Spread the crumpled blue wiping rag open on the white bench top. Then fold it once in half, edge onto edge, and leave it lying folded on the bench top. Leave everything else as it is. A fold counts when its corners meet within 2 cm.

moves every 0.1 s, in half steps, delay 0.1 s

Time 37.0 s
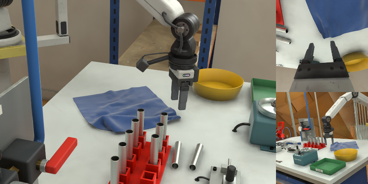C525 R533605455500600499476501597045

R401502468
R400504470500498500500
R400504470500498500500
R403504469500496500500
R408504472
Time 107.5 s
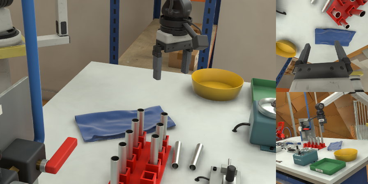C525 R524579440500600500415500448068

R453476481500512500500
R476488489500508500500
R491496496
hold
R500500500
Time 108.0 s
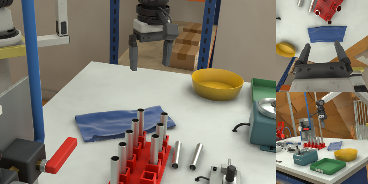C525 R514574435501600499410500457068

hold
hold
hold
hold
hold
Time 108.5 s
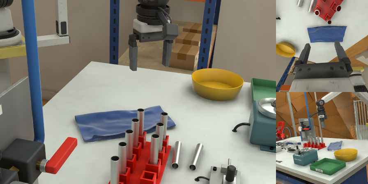C525 R514574435500600499410500457068

hold
hold
hold
hold
hold
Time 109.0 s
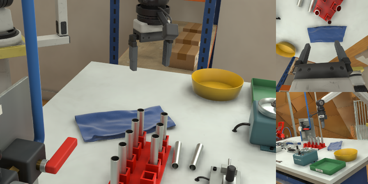C525 R514574435500600499410500457068

done
